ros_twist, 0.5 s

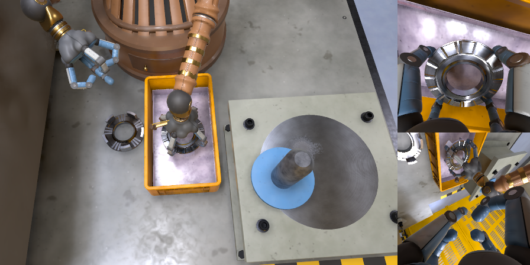R 511 -156 412, 54 60 -59, 40 43 81, 15, tips 0 0 179, 34 0 132, 0 34 132, -34 0 132. L 582 64 90, 0 0 -100, -53 -85 0, 170, tips 0 98 180, 95 0 180, 0 -92 180, -95 0 180. Camera 1041 99 1236, -37 2 -93, 6 100 0

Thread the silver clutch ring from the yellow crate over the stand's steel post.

right_twist: {linear: {x: 0.000, y: 0.000, z: 0.000}, angular: {x: 0.00, y: 0.00, z: 0.00}}
right_gripper: {position: 0.015}
right_thumb: {thumb_x: 0.000, thumb_y: 0.000, thumb_z: 0.000}
right_index: {index_x: 0.000, index_y: 0.000, index_z: 0.000}
right_middle: {middle_x: 0.000, middle_y: 0.000, middle_z: 0.000}
right_ring: {ring_x: 0.000, ring_y: 0.000, ring_z: 0.000}
left_twist: {linear: {x: 0.004, y: 0.006, z: 0.242}, angular: {x: 0.02, y: -0.14, z: 0.11}}
left_gripper: {position: 0.155}
left_thumb: {thumb_x: 0.000, thumb_y: 0.000, thumb_z: 0.000}
left_index: {index_x: 0.000, index_y: 0.000, index_z: 0.000}
left_middle: {middle_x: 0.000, middle_y: 0.000, middle_z: 0.000}
left_ring: {ring_x: 0.000, ring_y: 0.000, ring_z: 0.000}
